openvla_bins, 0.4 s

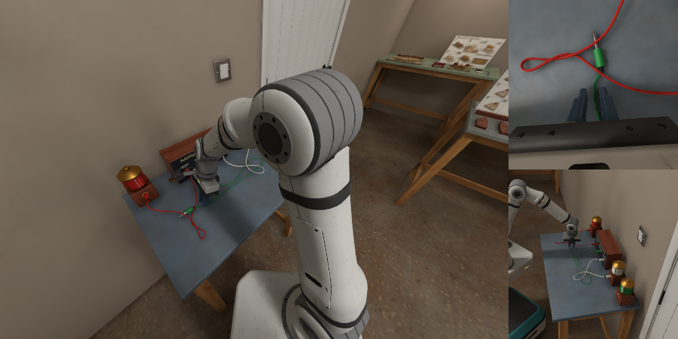R -189 119 635, -23 80 55, -60 -56 57, 18. Base. Camera 565, 0 -71 -70

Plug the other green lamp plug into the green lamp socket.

128 137 137 128 128 128 43 128 128 128
